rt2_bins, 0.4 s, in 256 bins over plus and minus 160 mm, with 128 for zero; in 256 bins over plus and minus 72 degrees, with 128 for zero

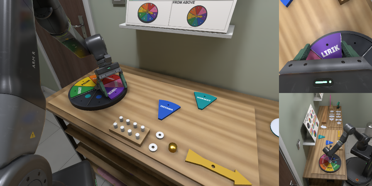R 346 401 50, 12 -47 -87, -98 -21 -2, 94. Base. Camera 241 -153 444, 30 73 -61, 91 -41 -5

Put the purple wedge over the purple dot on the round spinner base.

0 127 130 127 129 128 128 2 128 128 128
